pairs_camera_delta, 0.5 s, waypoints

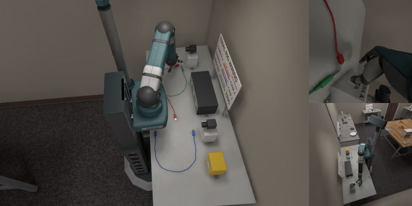R 200 -355 1517, 71 4 70, -47 -72 52, 34, tips 15 13 124, 15 80 125, 7 43 74. Base. Camera 2024, -6 -54 -84

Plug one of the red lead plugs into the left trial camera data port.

position x=-14 y=+15 z=+9 rotation rx=+0.3 ry=-0.6 rz=-0.3 grip=-8 thumb thumb_x=+0 thumb_y=+6 thumb_z=+0 index index_x=+0 index_y=-5 index_z=+0 middle middle_x=+0 middle_y=+0 middle_z=+0 | base forward=+0 left=+0 turn_left=+0.0
